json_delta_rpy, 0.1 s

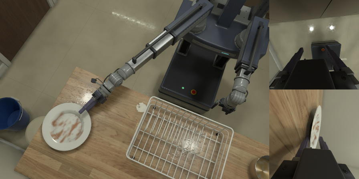R 858 -526 944, 89 -39 -25, 23 -10 97, 36. L 485 169 767, -1 0 -100, 0 -100 0, 80. Camera 1030 -167 2047, -33 -14 -93, -40 92 1

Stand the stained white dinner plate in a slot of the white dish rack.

{"right": {"position": {"x": 1.5, "y": -1.5, "z": -0.1}}}
